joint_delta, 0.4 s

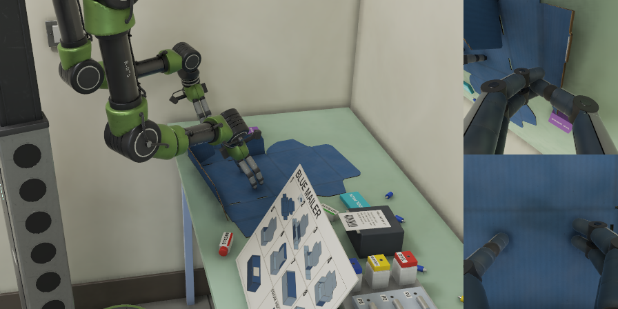R joints -20 -1 81 36 -52 87, 507 -34 22, 39 -5 -92, -2 -100 5, 78, tips 0 -49 145, 12 46 147, -12 46 146. L joints 9 -2 93 -8 -78 -102, 487 228 72, 13 -50 -86, 18 86 -47, 0, tips 0 -4 140, 12 -4 146, -12 -4 146. Torso joints 758. Base. Camera -297 -1551 1043, 39 79 -48, 90 -44 0

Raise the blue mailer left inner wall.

R508501473522511475507t500500501i500501500m500512501 L615553391663506357520t500525506i500485501m500484501 T499 B500500500
